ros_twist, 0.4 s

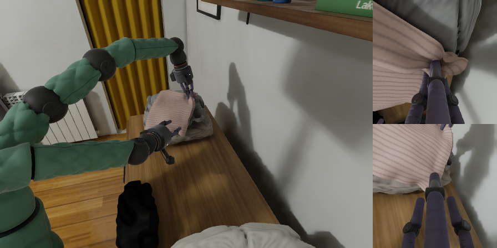R 250 646 176, -16 93 -34, 36 38 85, 42. L 188 891 186, 25 7 -97, 24 96 14, 10. Camera 632 164 645, -44 67 -59, 85 53 -3

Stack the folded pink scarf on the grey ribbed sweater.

right_twist: {linear: {x: 0.003, y: -0.025, z: 0.010}, angular: {x: -0.19, y: 0.08, z: -0.06}}
right_gripper: {position: 0.042}
left_twist: {linear: {x: -0.009, y: 0.011, z: 0.004}, angular: {x: 0.03, y: 0.00, z: 0.04}}
left_gripper: {position: 0.005}
